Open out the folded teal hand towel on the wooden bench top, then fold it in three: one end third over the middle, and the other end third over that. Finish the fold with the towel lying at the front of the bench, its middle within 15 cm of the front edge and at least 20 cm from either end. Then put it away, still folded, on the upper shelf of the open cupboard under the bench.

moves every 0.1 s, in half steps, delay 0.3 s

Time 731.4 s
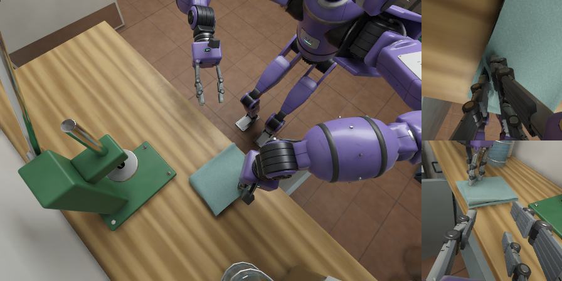C569 R510652345516541410401500483050e482625483 L540672283496600501404496529011e622586297

hold
hold
hold
hold
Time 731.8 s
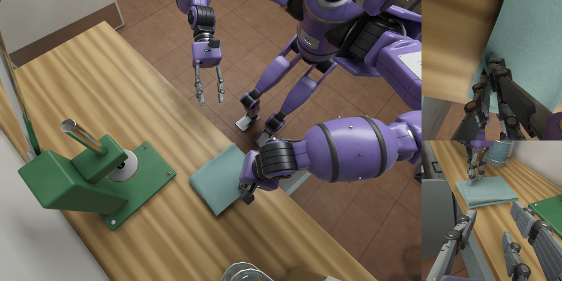C569 R510652345516541410401500483050e482625483 L540672283496600501404496529002e622586297

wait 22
L498500500
L494500501
L492502503
L490502503
L490500503
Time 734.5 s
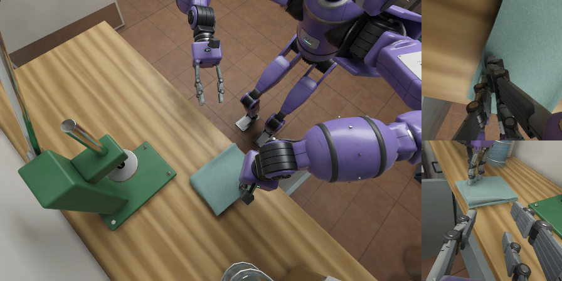C569 R510652345516541410401500483050e482625483 L540672283496600501404496529002e622586297

L488498503
L488500503
L490500505
L492500505
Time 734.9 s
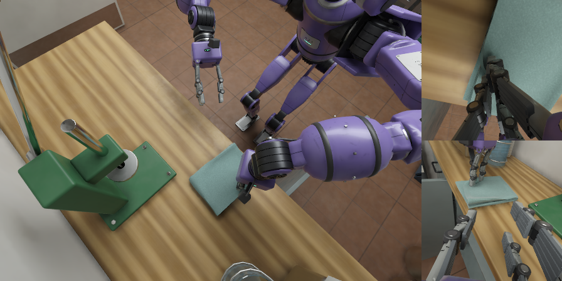C569 R510652345516541410401500483050e482625483 L538672283496600501404496529001e620586297

L492500503
hold
L498500500
hold
